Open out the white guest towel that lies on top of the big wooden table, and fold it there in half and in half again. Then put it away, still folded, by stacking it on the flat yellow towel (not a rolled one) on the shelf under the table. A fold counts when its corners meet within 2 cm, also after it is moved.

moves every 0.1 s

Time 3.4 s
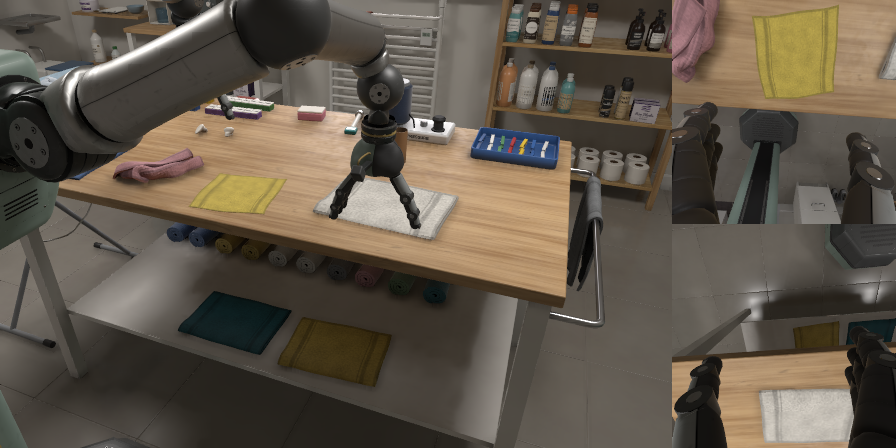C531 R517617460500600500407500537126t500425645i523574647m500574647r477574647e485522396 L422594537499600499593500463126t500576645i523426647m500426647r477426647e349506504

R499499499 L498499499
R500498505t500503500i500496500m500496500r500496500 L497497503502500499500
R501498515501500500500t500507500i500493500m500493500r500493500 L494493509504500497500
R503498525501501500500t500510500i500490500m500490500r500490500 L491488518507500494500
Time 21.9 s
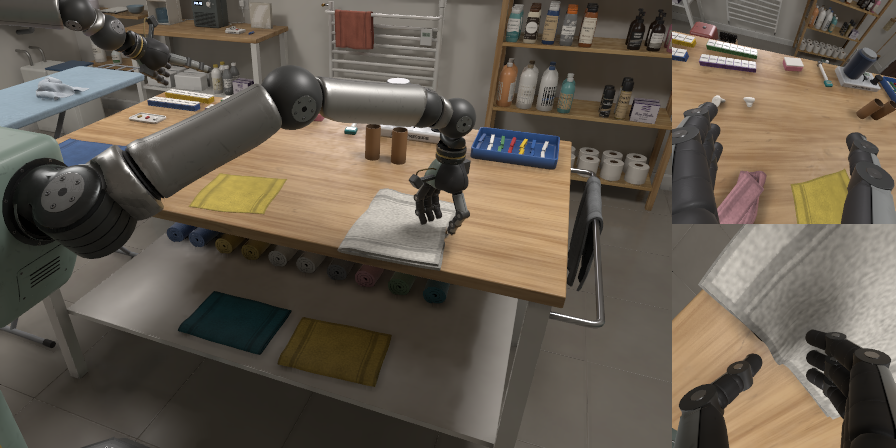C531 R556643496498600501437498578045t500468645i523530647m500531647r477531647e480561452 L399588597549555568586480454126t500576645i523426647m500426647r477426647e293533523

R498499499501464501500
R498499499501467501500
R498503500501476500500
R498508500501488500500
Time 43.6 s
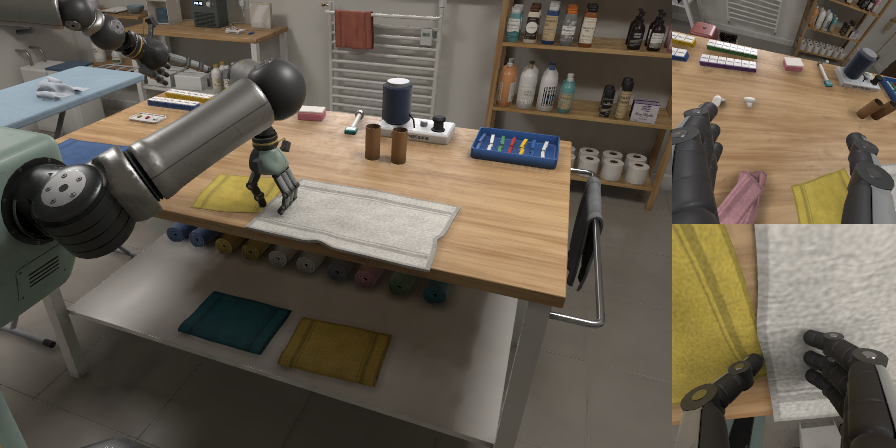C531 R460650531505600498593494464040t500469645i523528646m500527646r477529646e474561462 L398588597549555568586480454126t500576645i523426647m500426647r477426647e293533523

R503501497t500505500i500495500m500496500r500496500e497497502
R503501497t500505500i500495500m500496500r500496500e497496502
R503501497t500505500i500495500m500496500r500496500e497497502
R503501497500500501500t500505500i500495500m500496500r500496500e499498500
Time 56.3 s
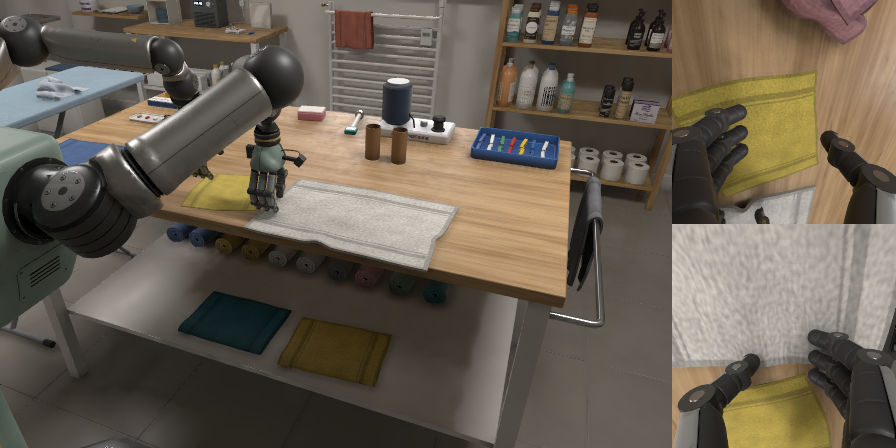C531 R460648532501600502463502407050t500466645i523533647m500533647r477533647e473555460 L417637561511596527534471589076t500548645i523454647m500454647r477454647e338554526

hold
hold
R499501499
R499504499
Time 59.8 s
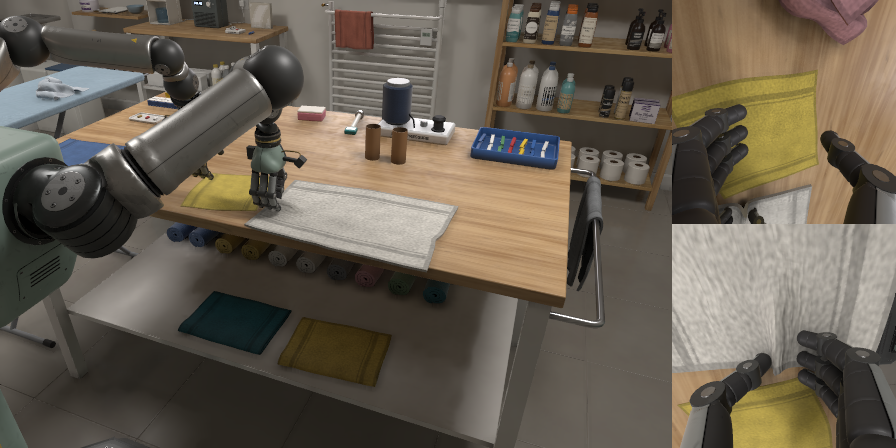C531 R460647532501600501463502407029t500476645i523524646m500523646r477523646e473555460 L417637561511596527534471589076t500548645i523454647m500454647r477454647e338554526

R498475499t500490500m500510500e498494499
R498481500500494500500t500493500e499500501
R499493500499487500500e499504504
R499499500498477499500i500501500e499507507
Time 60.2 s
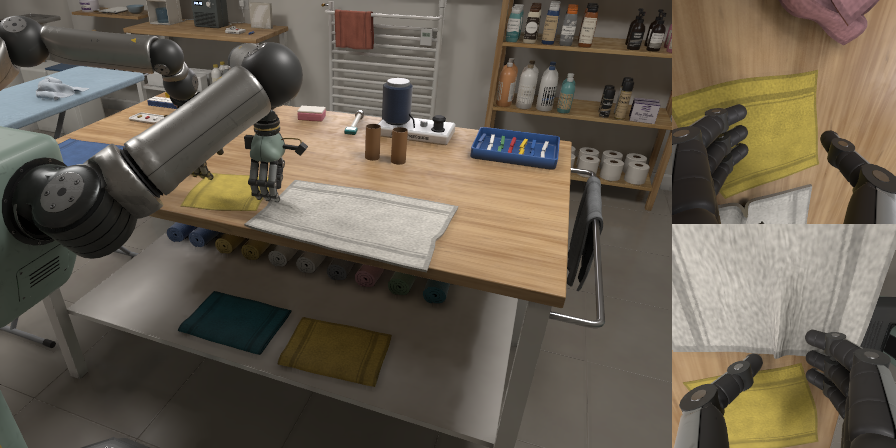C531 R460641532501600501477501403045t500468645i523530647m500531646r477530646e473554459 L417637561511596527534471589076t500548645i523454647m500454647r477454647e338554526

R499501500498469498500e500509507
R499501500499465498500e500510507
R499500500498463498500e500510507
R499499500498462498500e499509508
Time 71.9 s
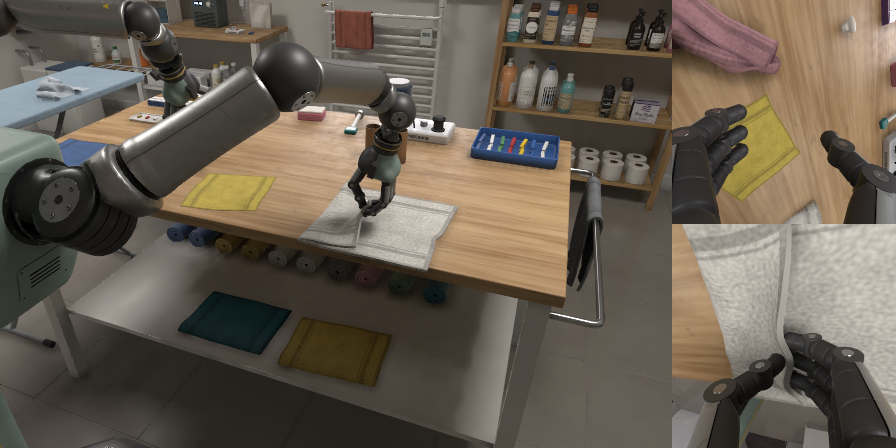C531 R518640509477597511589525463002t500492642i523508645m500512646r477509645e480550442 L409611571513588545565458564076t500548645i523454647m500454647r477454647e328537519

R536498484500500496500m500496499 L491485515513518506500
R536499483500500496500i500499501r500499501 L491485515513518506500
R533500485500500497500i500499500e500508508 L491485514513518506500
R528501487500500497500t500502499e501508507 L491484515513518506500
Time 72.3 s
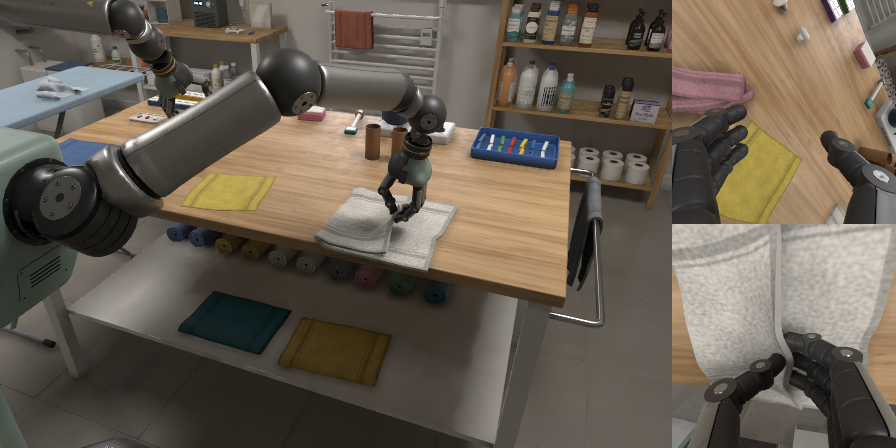C531 R534641503482598510590521463002t500492642i523508645m500512646r477509645e480553445 L406605579519579558583455534076t500548645i523454647m500454647r477454647e321533518

R524501488t500503499i500498499m500495498r500498499e503510505 L491485515513518506500
R522502489501500498500i500499500 L491485515513518506500
R521504489 L491485515513518506500
R521503490 L491485515513518506500
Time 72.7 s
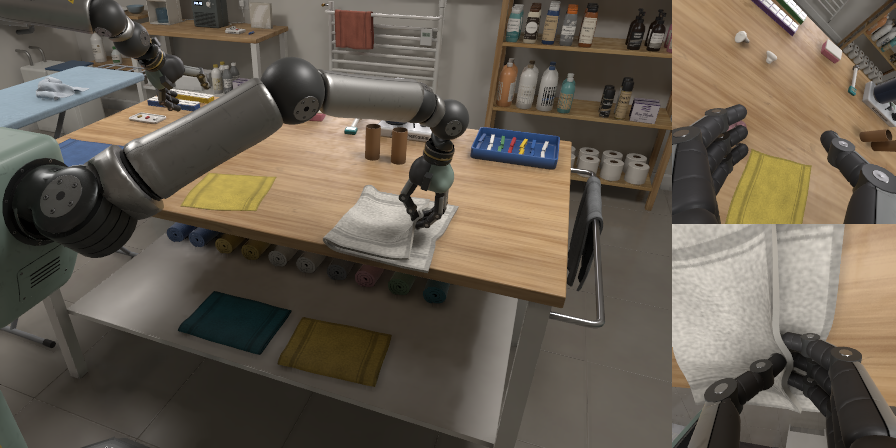C531 R545642498484598511591519463002t500493642i523507645m500512646r477507645e482557446 L403598586529569566592461501076t500548645i523454647m500454647r477454647e312530518

R518503491500500498500e506516503 L491486516512517506500
R514502493e505512500 L490485516512517506500e474507509
R507500495 L490485515513518506500e471512514
L491487515512517505500e474510510
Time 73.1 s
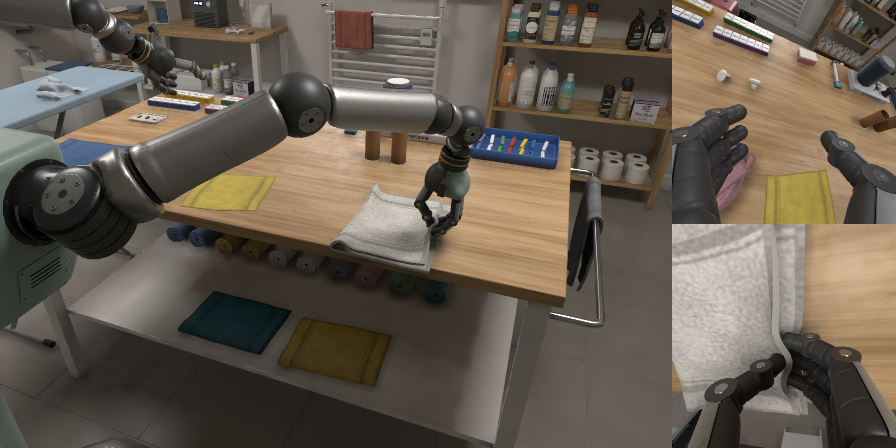C531 R552644495485598511591518463002t500493642i523507645m500513646r477507645e484562446 L400592593541560569591472469076t500548645i523454647m500454647r477454647e300531521

L493490511509513504500e482507506
L495493506506508503500e488508506
L498495502503504501500
R499499499
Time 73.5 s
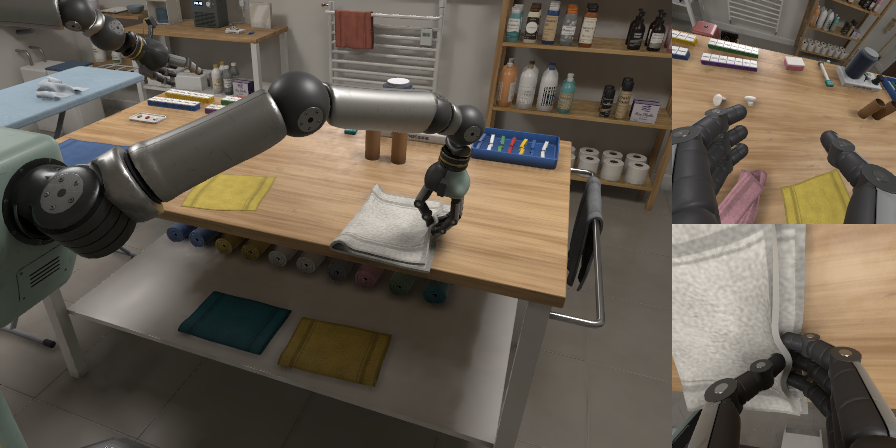C531 R552643495485598511591518463002t500493642i523507645m500513646r477507645e484562446 L398588597548555568587480454076t500548645i523454647m500454647r477454647e293534523

L498499500
hold
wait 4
R498498499
hold
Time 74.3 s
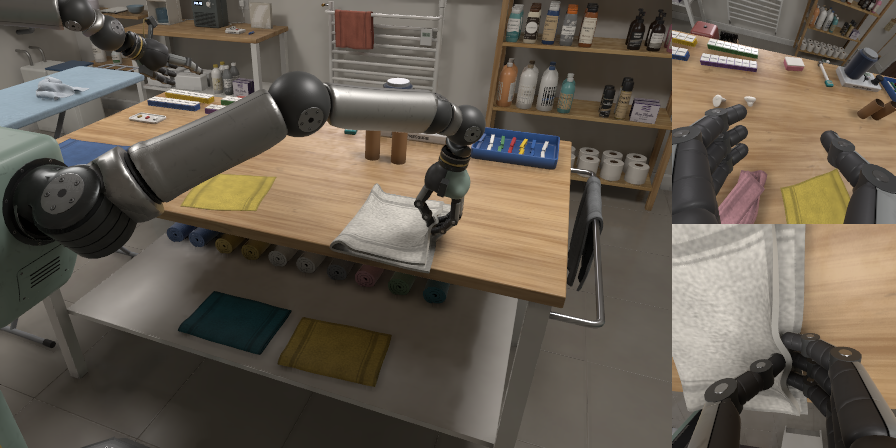C531 R552643495485598511591518463002t500493642i523507645m500513646r477507645e484562446 L398588597549555568587480454076t500548645i523454647m500454647r477454647e293534523

hold
hold
R502500497501506500500
R505501495501513500500
R507501493500515500500
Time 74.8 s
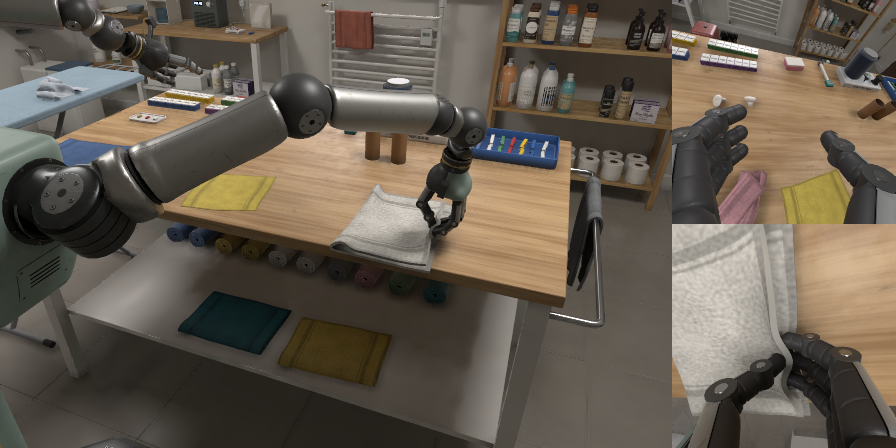C531 R553644494486598513587518455002t500493642i523507645m500513646r477507645e485562445 L398588597549555568587480454076t500548645i523454647m500454647r477454647e293534523

R506500494500513500500
R503499496500508499500
hold
hold
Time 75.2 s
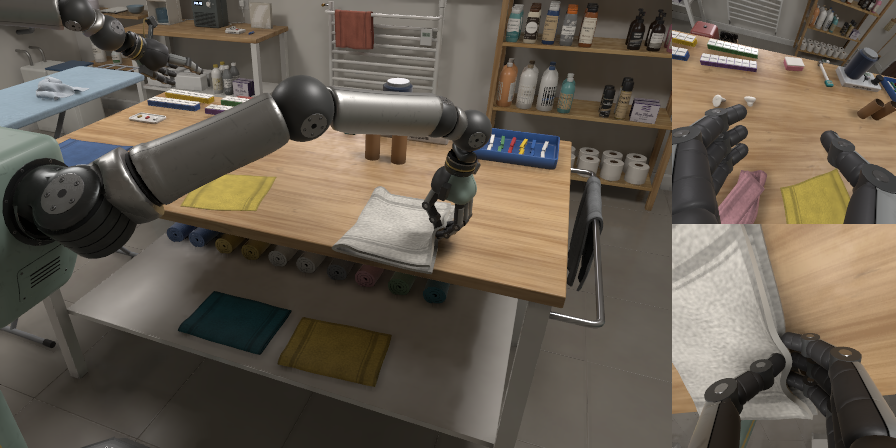C531 R555644493489598514581518444002t500493642i523507645m500512646r477507645e485562444 L398588597549555568587480454076t500548645i523454647m500454647r477454647e293534523

hold
R501499498500506500500
R504499497500511500500
R505499496500513500500
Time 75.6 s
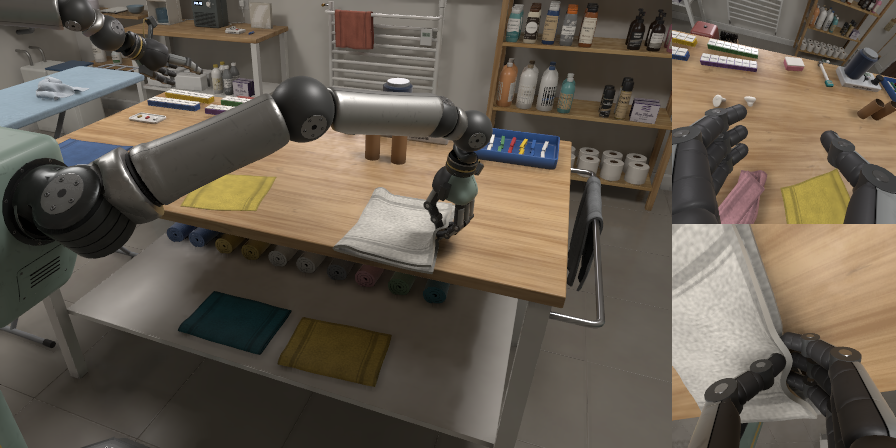C531 R557644492490598515576518438002t500493642i523507645m500512646r477507645e485563443 L398588597549555568587480454076t500548645i523454647m500454647r477454647e293534523

R504498496500512500500
R501498497500507500500
hold
hold
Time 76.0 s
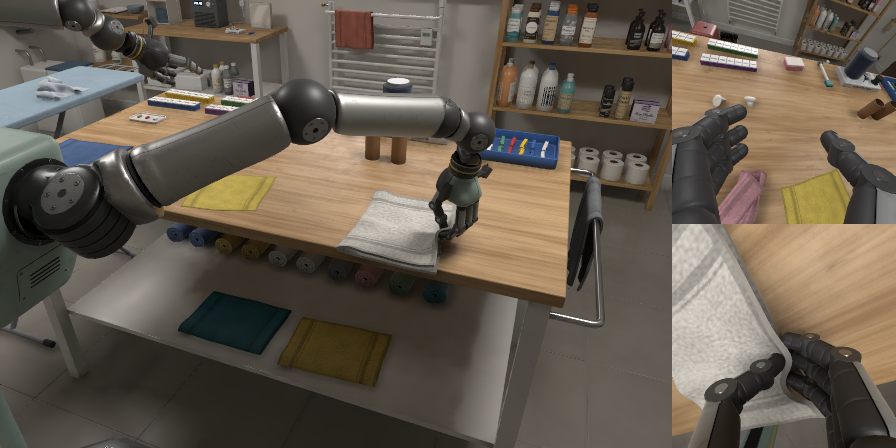C531 R558644491491598516568518429002t500493642i523507645m500512646r477507645e486563442 L398588597549555568587480454076t500548645i523454647m500454647r477454647e293534523

R499498499
R501499498t500499500i500503501m500498499r500503501
R502499497t500485502i500515502m500510500r500515502
R502499496t500473503i500525502m500518501r500526502
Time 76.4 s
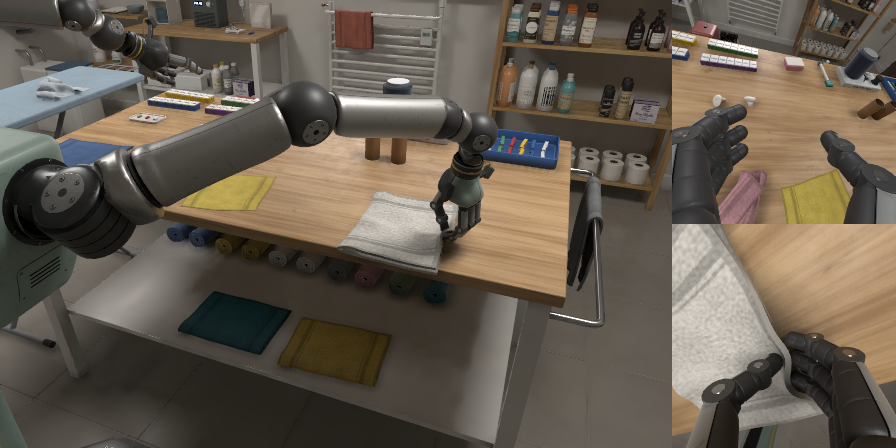C531 R559644491491598516568518429012t500486643i523514646m500516646r477515646e486564443 L398588597549555568587480454076t500548645i523454647m500454647r477454647e293534523

R503499496t500473502i500527500m500523500
R502497496t500478501i500519500m500518500r500519500
R501493497
R499486499500501500500
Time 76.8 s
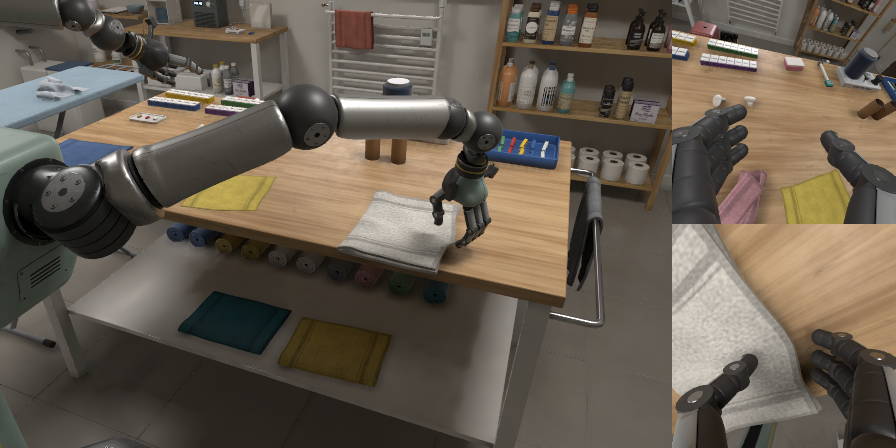C531 R561643489491598516568518429056t500462645i523537647m500537647r477537647e487565443 L398588597549555568587480454076t500548645i523454647m500454647r477454647e293534523

R496481500500504500500
R492484503498514499500
R487490506496524499500
R482494509495532499500e492488508
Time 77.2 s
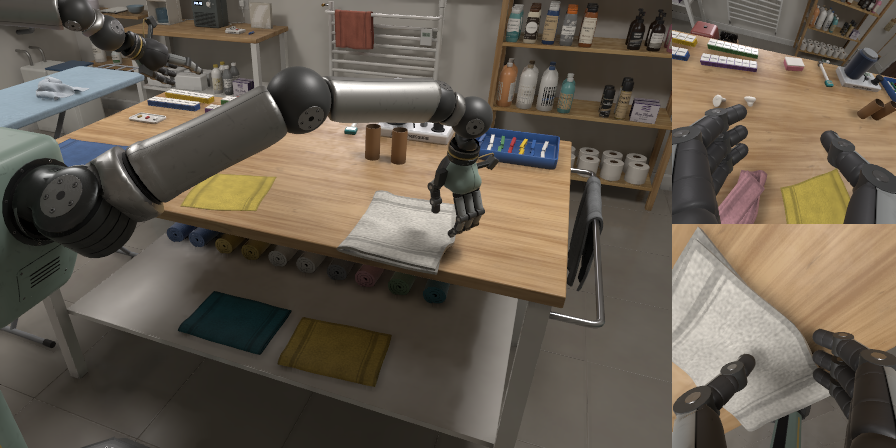C531 R557638492496599514547514413059t500461645i523538647m500537647r477538647e484559443 L398588597549555568587480454076t500548645i523454647m500454647r477454647e293534523

R480495510494536498500
R479495511493537498500
R479494511493537499500
R480495510494534499500
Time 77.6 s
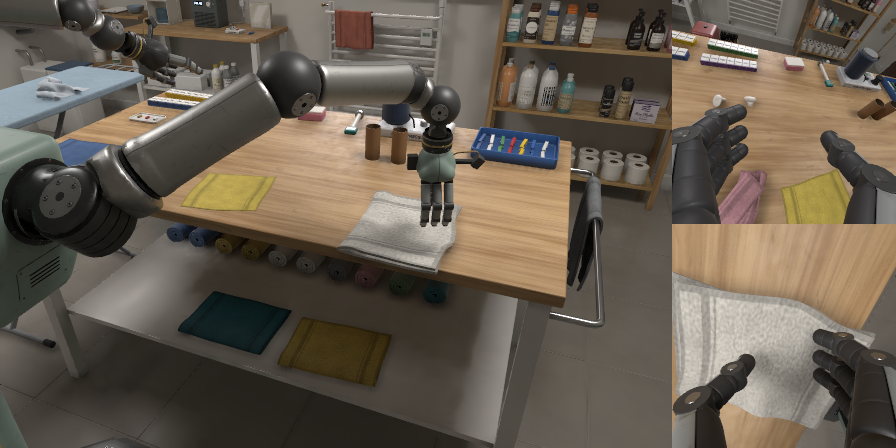C531 R549636496503600504493505400059t500460645i523538647m500538647r477538647e480554446 L398588597549555568587480454076t500548645i523454647m500454647r477454647e293534523

R482496509495531499500
R487497507496523499500
R492498504498514500500
R495499501499506500500
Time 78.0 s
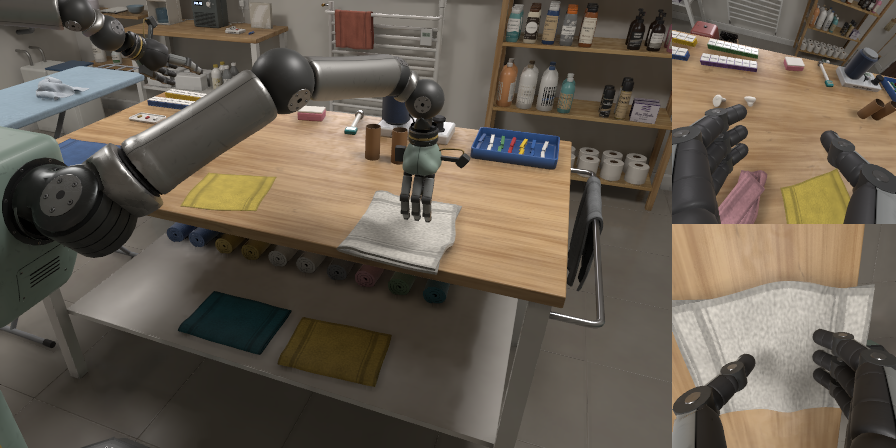C531 R545635499505600498464500407059t500460645i523538647m500538647r477538647e478554452 L398588597549555568587480454076t500548645i523454647m500454647r477454647e293534523

hold
R498498499500500500500
hold
R498499500t500498500i500502500m500502500r500501500
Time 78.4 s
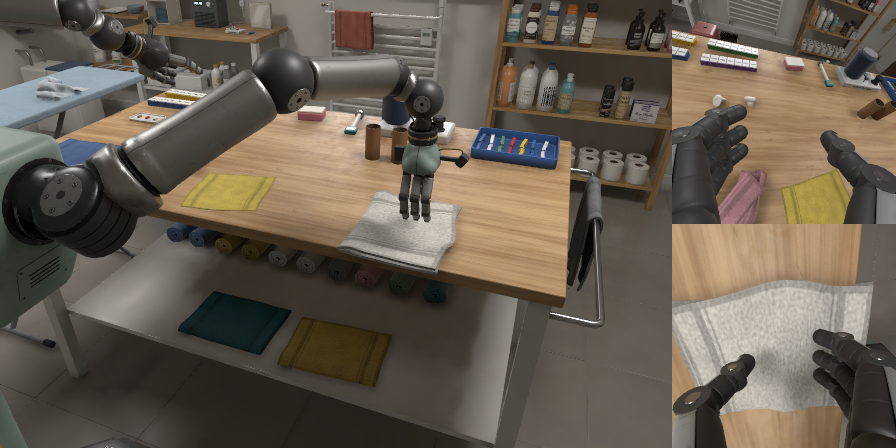C531 R544635499505600498463500407059t500460645i523538647m500538647r477538647e477554452 L398588597549555568587480454076t500548645i523454647m500454647r477454647e293534523

R492502505500500501500t500495500i500505500m500505500r500505500
R485505511500500502500t500492500i500509500m500509500r500508500
R479508516499500503500t500490500i500510500m500510500r500510500
R476510518499500503500r500507500
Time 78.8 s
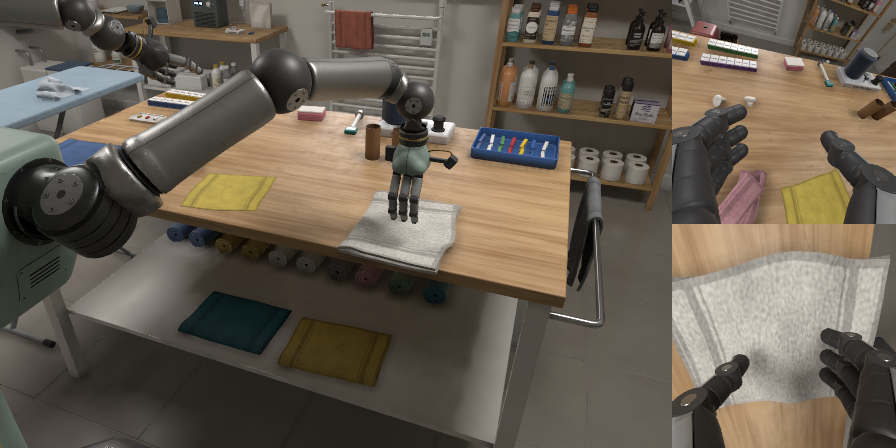C531 R538638505501600497463497407076t500453645i523547647m500547647r477547647e476555455 L398588597549555568587480454076t500548645i523454647m500454647r477454647e293534523

R480512513500500502500e500510509
R486513507e503510504
R492513503500500501500e502509502
R494511501
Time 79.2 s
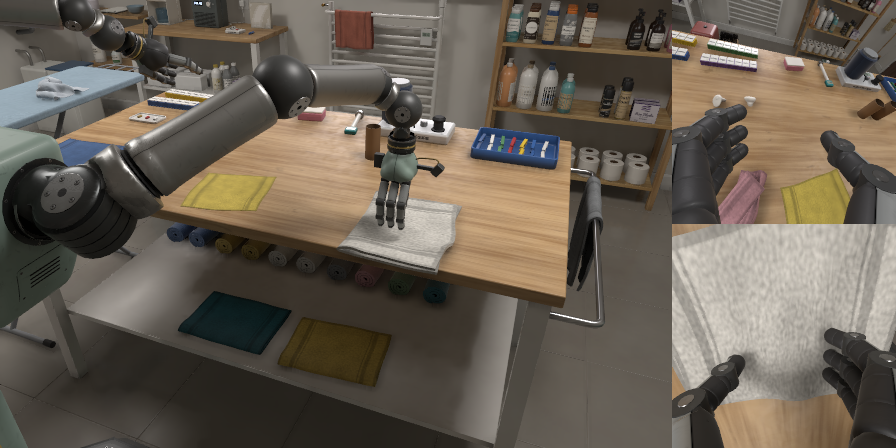C531 R533644508499600497463497407081t500450645i523549647m500549647r477549647e477558456 L398588597549555568587480454076t500548645i523454647m500454647r477454647e293534523

R495506500
R497502500
hold
hold
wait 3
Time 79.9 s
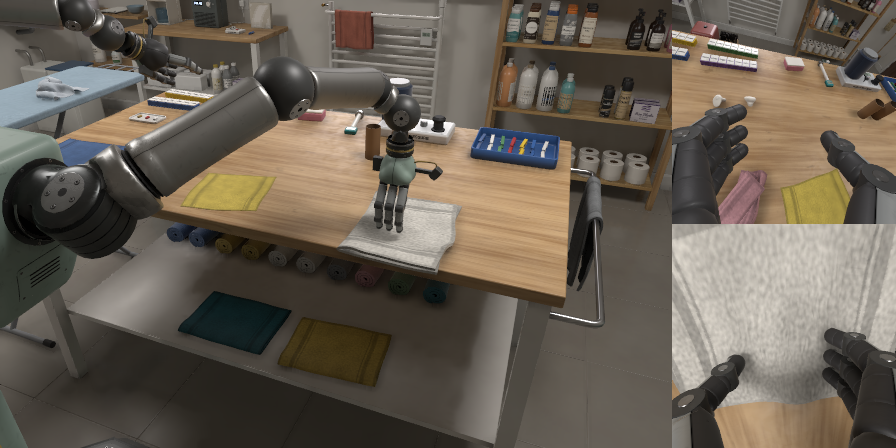C531 R532646509499600497463497407081t500450645i523549647m500549647r477549647e477558456 L398588597549555568587480454076t500548645i523454647m500454647r477454647e293534523

R499498498
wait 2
R498499499
hold
R498500499
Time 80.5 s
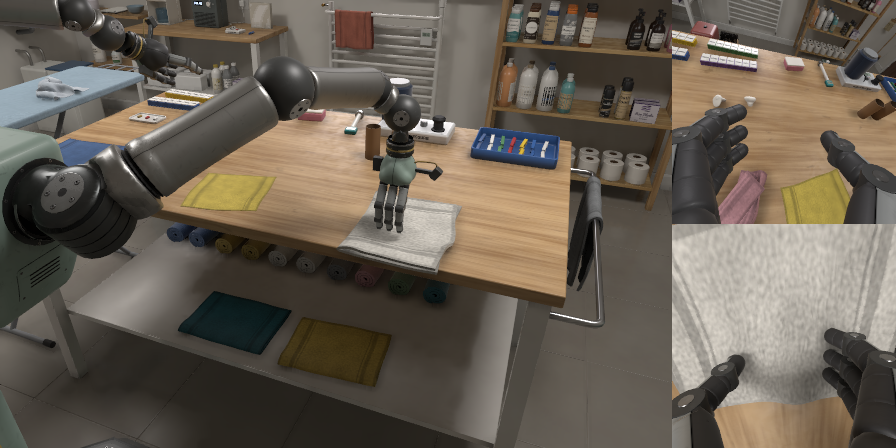C531 R532646508499600497463497407081t500450645i523549647m500549647r477549647e477558456 L398588597549555568587480454076t500548645i523454647m500454647r477454647e293534523

R499502499
R499504499
R499504499
R498503499
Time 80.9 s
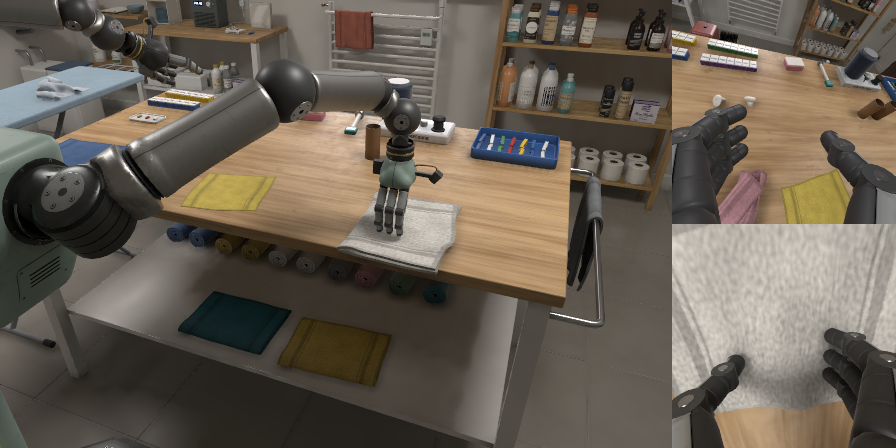C531 R532648508499600497463496407081t500450645i523549647m500549647r477549647e478559456 L398588597549555568587480454076t500548645i523454647m500454647r477454647e293534523

R498503499
R498503499
R498503500
R498504500
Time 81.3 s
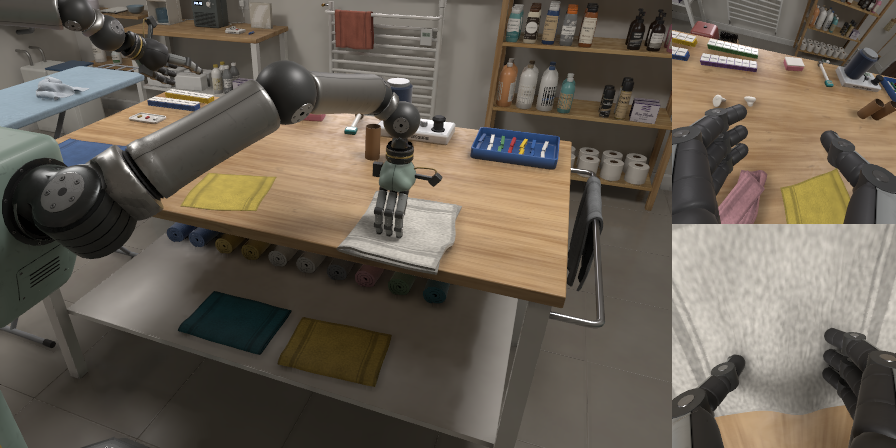C531 R532649508499600497463497407081t500450645i523549647m500549647r477549647e478560456 L398588597549555568587480454076t500548645i523454647m500454647r477454647e293534523

R498498499
hold
hold
hold
hold
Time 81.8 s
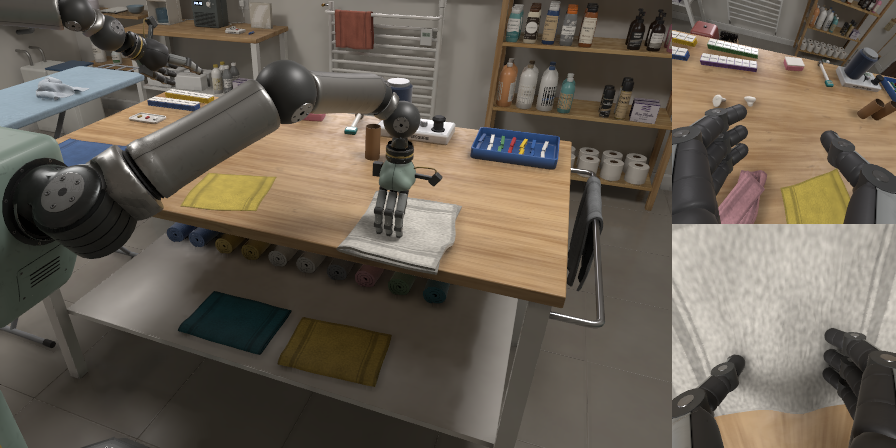C531 R532649508499600497463497407082t500450645i523549647m500549647r477549647e478560455 L398588597549555568587480454076t500548645i523454647m500454647r477454647e293534523

hold
R498500500t500499500r500501500
R490501503t500496499i500503500m500503500r500503500
R480501506t500495499
R473500508t500495499m500503500r500503500
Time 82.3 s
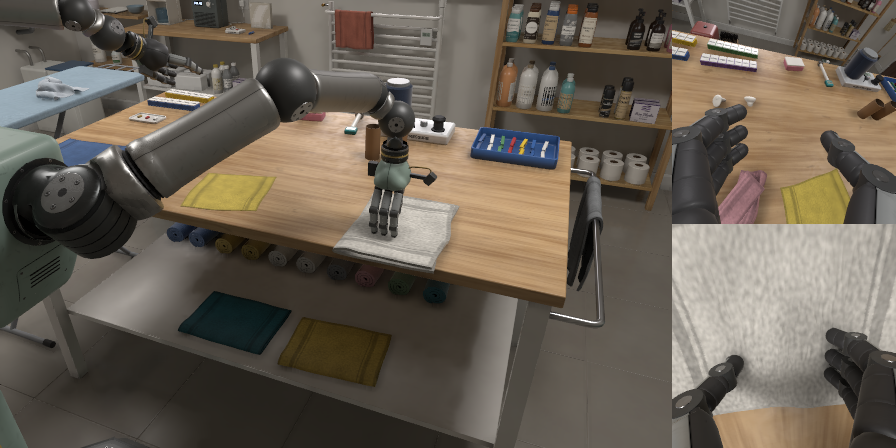C531 R528649510499600497463497407085t500448644i523551647m500551647r477551647e478558454 L398588597549555568587480454076t500548645i523454647m500454647r477454647e293534523

R470501510t500496500i500502500
R469501511500499500500m500502500
R469501510
R468501510i500502500m500502500r500502500
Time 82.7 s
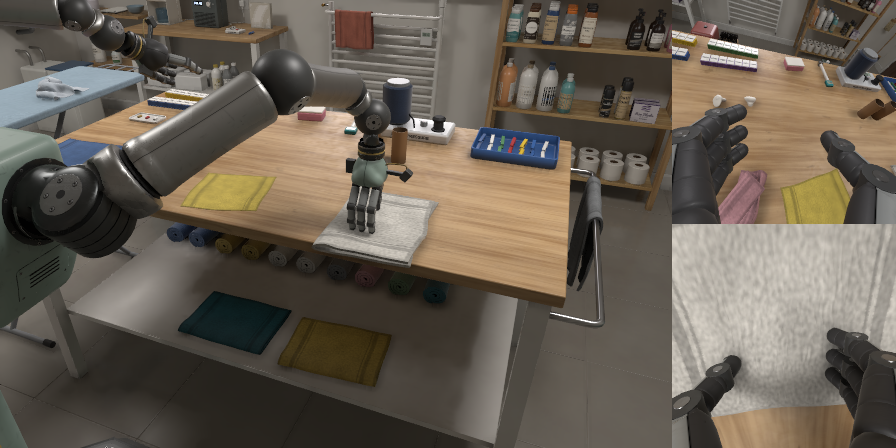C531 R516649515500600497464497407088t500446644i523551647m500551647r477552647e477555453 L398588597549555568587480454076t500548645i523454647m500454647r477454647e293534523

R468502511
R468502511i500502499
R468501511i500502499
R468502510
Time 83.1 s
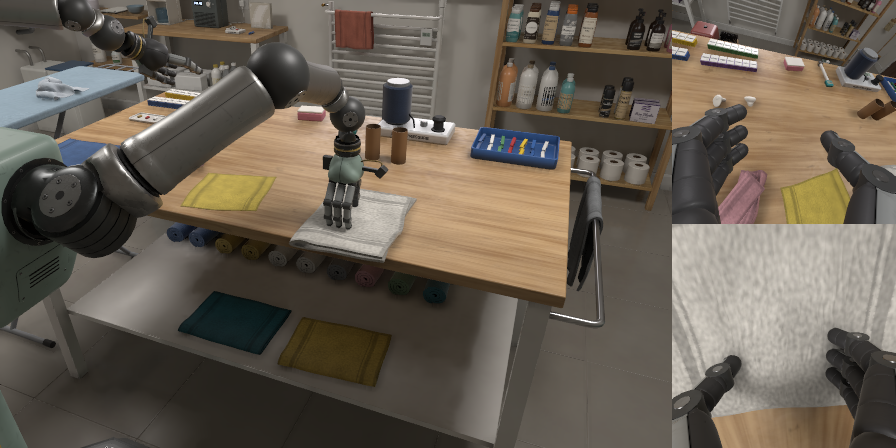C531 R503649519500600497464497407088t500446644i523552646m500552647r477552647e476552453 L398588597549555568587480454076t500548645i523454647m500454647r477454647e293534523

R468502510t500498501m500502500
R468501510500499501500
R468502511
R468502511r500501499
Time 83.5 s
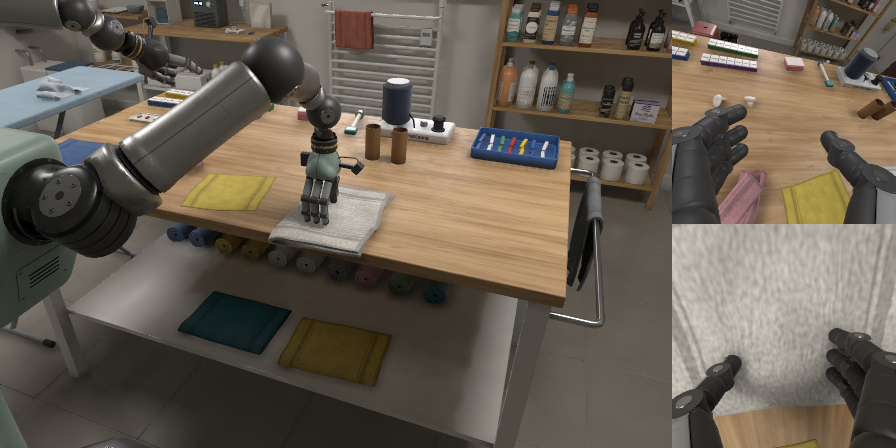C531 R490649524499600498465498407088t500446645i523553646m500552647r477552647e474551455 L398588597549555568587480454076t500548645i523454647m500454647r477454647e293534523

R469502510499499500500m500502499
R474502508
R481502506t500499500i500501501r500501500
R489502502i500500501m500502500
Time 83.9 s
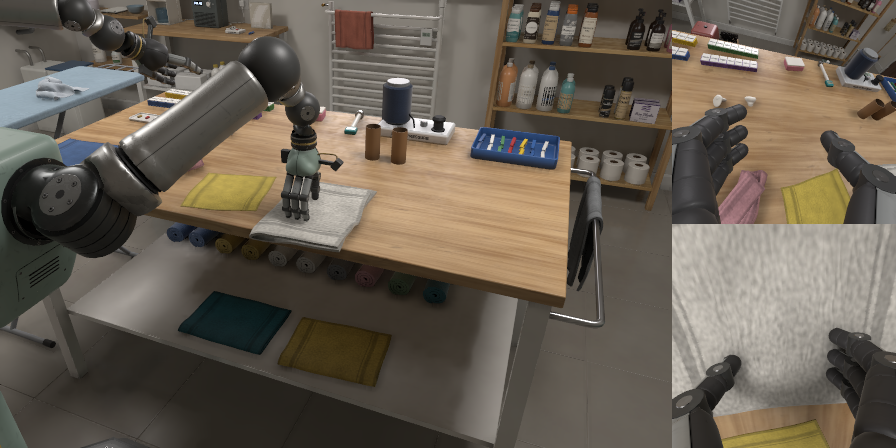C531 R479649528500600497465498406090t500445645i523553646m500553646r477553646e472552458 L398588597549555568587480454076t500548645i523454647m500454647r477454647e293534523

hold
R498502499
hold
Rm500500501r500500501e503510503
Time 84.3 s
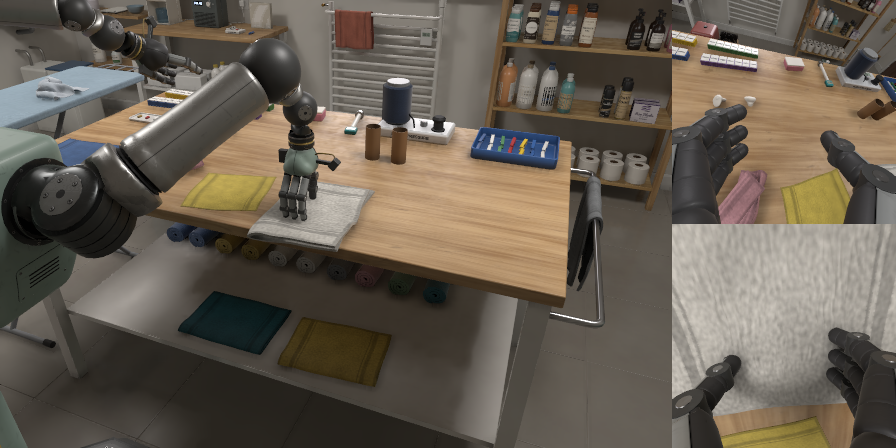C531 R479649529500600498465498406091t500445645i523553647m500554646r477553646e472552458 L398588597549555568587480454076t500548645i523454647m500454647r477454647e293534523

R498502499499501501500t500500499
R498503499499503501500m500499501
R498502500500504500500t500502500m500499500r500498500
R498502500500505500500t500506501i500498500m500497500r500496500
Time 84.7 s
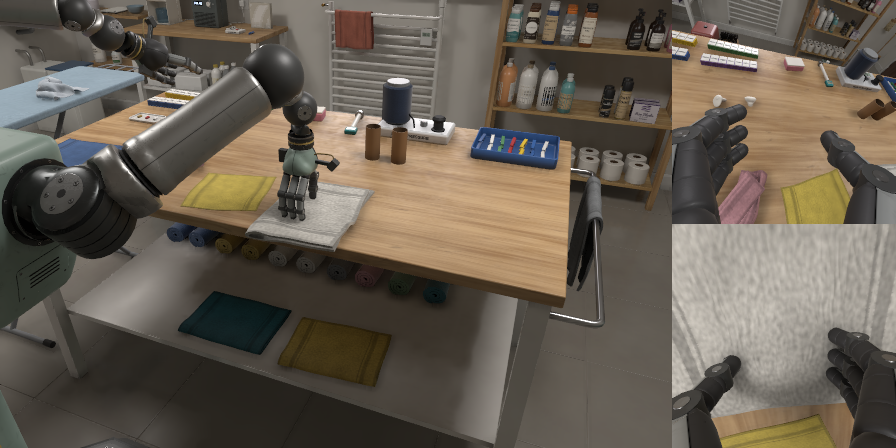C531 R478649529499600498461498408090t500446644i523552647m500553647r477552647e474554458 L398588597549555568587480454076t500548645i523454647m500454647r477454647e293534523

R498502500499504500500t500508501i500497500m500496500r500495500
hold
R499500499t500505500
R499494498t500503500
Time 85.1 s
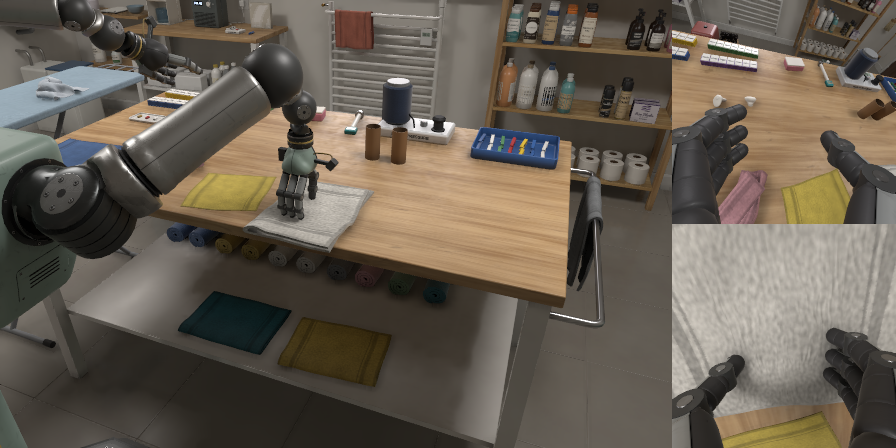C531 R478649529499600497459497409083t500450645i523550647m500551647r477549647e473554459 L398588597549555568587480454076t500548645i523454647m500454647r477454647e293534523

R499488496t500501500r500499500
R497481492
R496480486500506500500t500496500i500502500m500502500r500504500
R497486481501518499500
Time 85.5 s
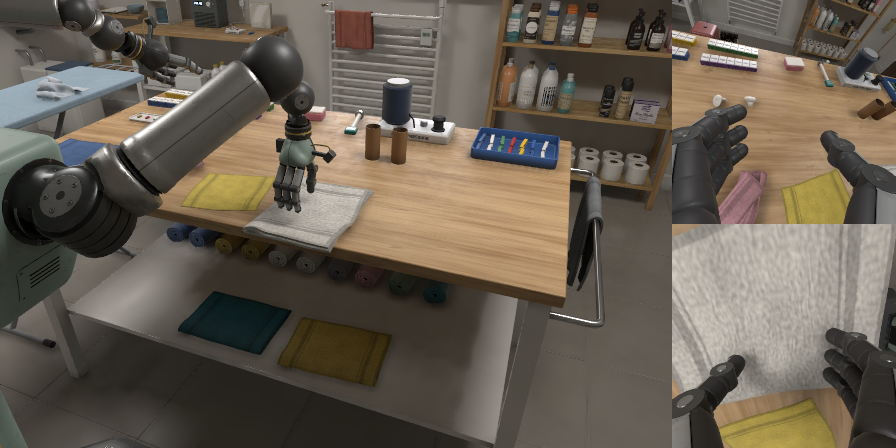C531 R477642525499600497452497412084t500449645i523551647m500550647r477550647e474551455 L398588597549555568587480454076t500548645i523454647m500454647r477454647e293534523

R498493476500529499500e510496479
R498496473500535500500e509494477
R498497471500538499500e510496475
R497497471500538499500e510499474
